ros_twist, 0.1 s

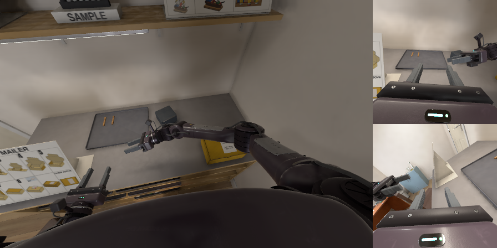R 429 233 979, -15 97 -19, 88 4 -48, 50. L 314 320 1028, 97 -6 -23, -6 -100 0, 60. Base. Head -9 54. Camera 126 -9 1551, 57 -9 -81, -15 -99 0

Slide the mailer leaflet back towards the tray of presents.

right_twist: {linear: {x: 0.001, y: -0.015, z: 0.003}, angular: {x: 0.00, y: 0.00, z: 0.00}}
right_gripper: {position: 0.050}
left_twist: {linear: {x: 0.001, y: -0.016, z: 0.005}, angular: {x: 0.03, y: 0.00, z: 0.00}}
left_gripper: {position: 0.060}
cmd_vel: {linear: {x: -0.010, y: 0.106}, angular: {z: 0.00}}
head: {pan: 0.00, tilt: 0.00}
